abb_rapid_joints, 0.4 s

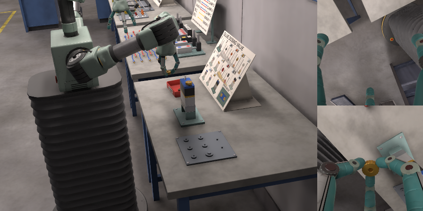R joints 115 24 -103 110 -99 96 -60, 432 -69 191, 1 0 -100, 38 -92 0, 24, tips 0 -19 146, 18 10 145, -18 11 146. L joints -3 125 28 123 -82 107 -82, 304 337 323, 0 0 -100, 0 -100 0, 142, tips 0 82 147, 71 -41 147, -71 -41 147. Torso joints 355. Base. Camera 21 -1684 864, 19 87 -45, 97 -25 -7
T_ROB_R: MoveAbsJ [114.7,24.1,-103.5,109.8,-99.1,95.7,-60.1], vmax, fine, tool0;
T_ROB_R: g_MoveTo 23.9;
T_ROB_R: Set_thumb [0.0,-18.6,145.5];
T_ROB_R: Set_index [17.5,9.7,145.1];
T_ROB_R: Set_middle [-18.4,10.6,145.6];
T_ROB_L: MoveAbsJ [-3.0,125.5,28.0,122.9,-81.9,106.5,-81.6], vmax, fine, tool0;
T_ROB_L: g_MoveTo 142.1;
T_ROB_L: Set_thumb [0.0,82.0,146.6];
T_ROB_L: Set_index [71.1,-41.1,146.5];
T_ROB_L: Set_middle [-71.1,-41.0,146.5];
Set_torso [354.6];
Set_base [0.0,0.0,0.0];

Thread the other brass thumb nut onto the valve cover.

T_ROB_R: MoveAbsJ [120.7,29.4,-107.8,102.8,-95.2,99.7,-126.3], vmax, fine, tool0;
T_ROB_R: g_MoveTo 9.5;
T_ROB_R: Set_thumb [0.0,-5.9,139.6];
T_ROB_R: Set_index [1.3,1.8,136.7];
T_ROB_R: Set_middle [-1.0,-0.2,136.3];
T_ROB_L: MoveAbsJ [-3.1,125.5,28.0,122.8,-81.8,106.5,-81.5], vmax, fine, tool0;
